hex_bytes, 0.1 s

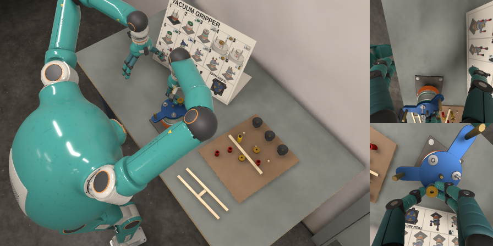R -22 1134 773, -1 100 -1, -94 0 34, 17, tips 0 -18 146, 12 14 147, -12 17 146. L -168 1121 931, -1 100 0, 82 1 57, 126, tips 0 84 140, 12 -83 141, -12 -83 141. Base. Camera 1284, 0 86 51, 100 0 0

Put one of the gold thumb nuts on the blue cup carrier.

7FE7F97FE800801968FC8800800800800800800800800800800800800800800800000800800800800800800800800800800800800
